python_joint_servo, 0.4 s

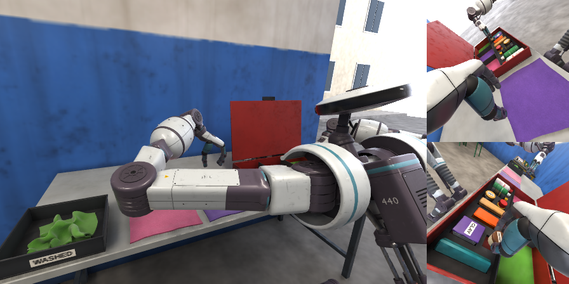R joints 127 88 -86 116 125 -77 -65, 538 -399 904, 0 0 -100, 0 100 0, 32, tips 22 31 153, 30 84 154, 6 83 154. L joints 118 72 -67 114 120 -78 -47, 604 274 980, 4 -1 -100, 0 100 -1, 57, tips 20 -12 153, 30 -89 156, 6 -90 155. Torso joints 285. Base. Camera -252 677 1361, 87 -40 -28, -41 -91 2
right.servo_j([2.209, 1.532, -1.507, 2.017, 2.178, -1.342, -1.133])
right.gripper.move(0.032)
right.move_thumb(0.022, 0.031, 0.153)
right.move_index(0.030, 0.084, 0.154)
right.move_middle(0.006, 0.083, 0.154)
left.servo_j([2.063, 1.248, -1.165, 1.997, 2.093, -1.359, -0.821])
left.gripper.move(0.057)
left.move_thumb(0.020, -0.012, 0.153)
left.move_index(0.030, -0.089, 0.156)
left.move_middle(0.006, -0.090, 0.155)
torso.move(0.285)
base.move(0.000, 0.000, 0.000)

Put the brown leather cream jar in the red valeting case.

right.servo_j([2.203, 1.534, -1.512, 2.018, 2.175, -1.332, -1.141])
right.gripper.move(0.017)
right.move_thumb(0.023, 0.044, 0.150)
right.move_index(0.029, 0.077, 0.153)
right.move_middle(0.006, 0.080, 0.153)
left.servo_j([2.039, 1.297, -1.203, 1.874, 2.124, -1.425, -0.980])
left.move_index(0.030, -0.089, 0.155)
torso.move(0.284)
